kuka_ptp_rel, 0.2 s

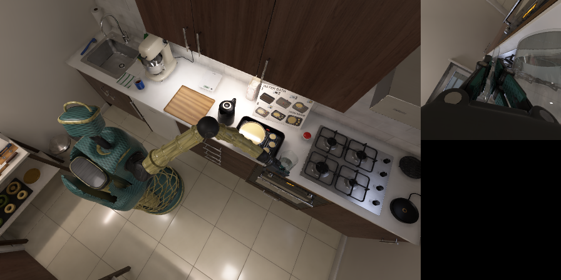R joints 134 28 -43 91 -112 -27 -48, 579 -990 180, 5 -88 -47, 95 19 -25, 9. Torso joints 693. Base. Camera 48 -779 1544, 31 24 -92, 55 -83 -3

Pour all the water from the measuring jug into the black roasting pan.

PTP_REL {A1 1.37, A2 -1.00, A3 -1.11, A4 4.66, A5 -4.88, A6 -1.70, A7 1.78}
GRIP(0.0)
